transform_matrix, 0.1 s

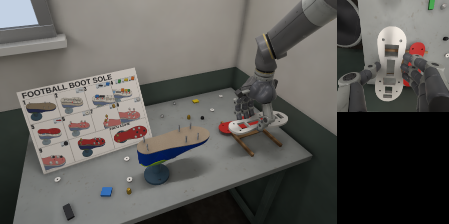R 687 69 131, 0 0 -100, 93 36 0, 52, tips 0 -44 175, 30 34 178, 0 31 178, -30 39 178. Base. Camera 27 379 656, 81 0 -59, -1 -100 -2
matrix: -0.360 0.933 0.003 0.687 0.933 0.360 -0.001 0.069 -0.001 0.002 -1.000 0.131; gripper: 0.052; thumb: 0.000 -0.044 0.175; index: 0.030 0.034 0.178; middle: 0.000 0.031 0.178; ring: -0.030 0.039 0.178
base: 0.000 0.000 0.000

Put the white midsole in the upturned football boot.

matrix: -0.359 0.933 -0.005 0.678 0.933 0.359 -0.002 0.098 0.000 -0.005 -1.000 0.176; gripper: 0.037; thumb: 0.000 -0.018 0.170; index: 0.030 0.019 0.175; middle: 0.000 0.016 0.174; ring: -0.030 0.025 0.176
